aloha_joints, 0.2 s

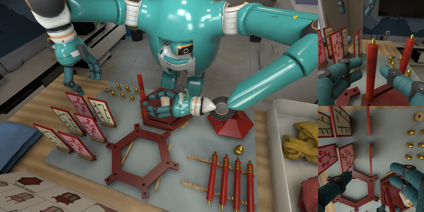R joints 127 62 -71 84 105 -105 -127, 552 -177 1020, 0 0 -100, -100 0 0, 60, tips 0 -39 145, 12 38 147, -12 38 147. L joints 122 70 -114 107 -143 -39 -44, 497 6 931, 0 -99 -15, -100 0 1, 27, tips 0 22 145, 12 -21 147, -12 -21 146. Torso joints 366. Base. Camera 848 190 1340, -62 -27 -74, -33 94 -7
[2.121, 1.224, -1.987, 1.861, -2.487, -0.672, -0.768, 0.21, 0.000, 0.022, 0.145, 0.012, -0.021, 0.147, -0.012, -0.021, 0.146, 2.223, 1.091, -1.234, 1.468, 1.840, -1.840, -2.221, 0.48, 0.000, -0.039, 0.145, 0.012, 0.038, 0.147, -0.012, 0.038, 0.147, 0.366, 0.000, 0.000, 0.000]

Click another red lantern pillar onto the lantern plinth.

[2.205, 1.306, -2.040, 1.861, -2.554, -0.743, -0.665, 0.22, 0.000, 0.022, 0.145, 0.012, -0.022, 0.147, -0.012, -0.021, 0.146, 2.223, 1.091, -1.234, 1.469, 1.840, -1.840, -2.220, 0.48, 0.000, -0.039, 0.145, 0.012, 0.038, 0.147, -0.012, 0.038, 0.147, 0.366, 0.000, 0.000, 0.000]
